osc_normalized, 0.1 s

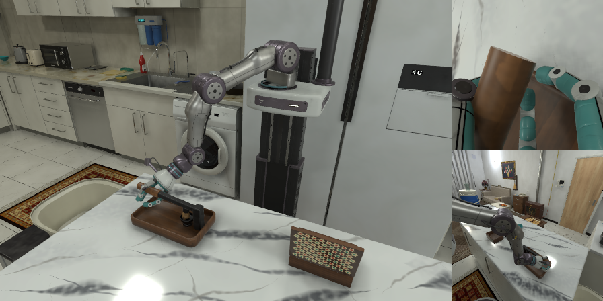R 513 -297 62, 70 -46 -55, -60 4 -80, 21, tips 0 -20 124, 14 8 123, -13 8 123. Camera 1070 286 626, -80 -39 -45, -44 90 0

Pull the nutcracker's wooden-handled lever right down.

[0.000, -0.004, -0.021, 0.016, -0.006, -0.007, 0.89, 0.000, 0.004, -0.006, 0.000, 0.000, 0.000, 0.000, 0.000, 0.000]
